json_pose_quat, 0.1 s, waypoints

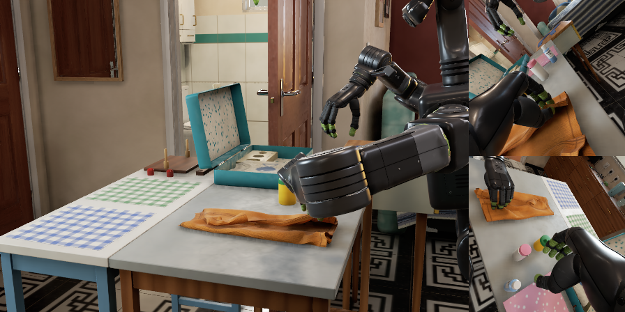R 334 -190 201, 0 1 -100, 76 65 1, 42, tips 15 18 125, 21 75 125, 4 75 125, -13 76 122, -28 78 109. L 335 67 43, 1 -37 -93, -3 93 -37, 0, tips 15 -40 124, 21 -54 126, 4 -55 124, -13 -49 122, -27 -51 110. Base. Camera 73 1262 460, 37 -90 -22, -93 -37 -2
{"right": {"position": [0.334, -0.190, 0.201], "rotation": [0.000, -0.416, -0.909, -0.003], "gripper": 0.042, "thumb": [0.015, 0.018, 0.125], "index": [0.021, 0.075, 0.125], "middle": [0.004, 0.075, 0.125], "ring": [-0.013, 0.076, 0.122], "little": [-0.028, 0.078, 0.109]}, "left": {"position": [0.335, 0.067, 0.043], "rotation": [0.004, -0.014, 0.982, -0.191], "gripper": 0.000, "thumb": [0.015, -0.040, 0.124], "index": [0.021, -0.054, 0.126], "middle": [0.004, -0.055, 0.124], "ring": [-0.013, -0.049, 0.122], "little": [-0.027, -0.051, 0.110]}, "base": [0.000, 0.000, 0.000]}

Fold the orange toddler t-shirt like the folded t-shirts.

{"right": {"position": [0.335, -0.190, 0.201], "rotation": [0.000, -0.414, -0.910, -0.003], "gripper": 0.041, "thumb": [0.015, 0.019, 0.124], "middle": [0.004, 0.076, 0.125], "little": [-0.028, 0.077, 0.109]}, "left": {"position": [0.335, 0.071, 0.035], "rotation": [0.001, -0.015, 0.983, -0.183], "thumb": [0.016, -0.048, 0.121], "index": [0.020, -0.046, 0.123], "middle": [0.004, -0.054, 0.124], "ring": [-0.013, -0.050, 0.122]}}
